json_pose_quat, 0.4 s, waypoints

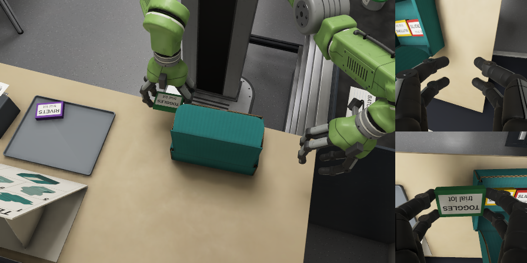R 445 -12 111, 12 0 -99, -6 100 -1, 68, tips 18 -43 146, 18 41 146, -18 42 146, -18 -42 146. L 524 363 150, 14 -34 -93, 8 94 -33, 36, tips 19 26 146, 18 -26 147, -18 -27 147, -18 26 147. Base. Camera 886 173 841, -45 -11 -88, -27 96 2
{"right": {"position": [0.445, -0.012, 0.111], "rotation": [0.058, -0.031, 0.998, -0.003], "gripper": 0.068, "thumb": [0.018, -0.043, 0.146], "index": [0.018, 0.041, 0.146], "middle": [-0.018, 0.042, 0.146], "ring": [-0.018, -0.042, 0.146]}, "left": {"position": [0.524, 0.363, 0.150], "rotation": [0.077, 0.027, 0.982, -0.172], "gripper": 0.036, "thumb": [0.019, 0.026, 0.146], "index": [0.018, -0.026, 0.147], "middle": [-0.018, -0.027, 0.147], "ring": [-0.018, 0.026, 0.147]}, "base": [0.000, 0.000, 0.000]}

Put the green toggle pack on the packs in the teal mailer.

{"right": {"position": [0.460, 0.130, 0.097], "rotation": [0.058, -0.031, 0.998, 0.001], "gripper": 0.052, "thumb": [0.018, -0.028, 0.144], "index": [0.018, 0.018, 0.142], "middle": [-0.018, 0.019, 0.142], "ring": [-0.018, -0.018, 0.142]}, "left": {"thumb": [0.018, 0.026, 0.147], "middle": [-0.018, -0.026, 0.146]}}
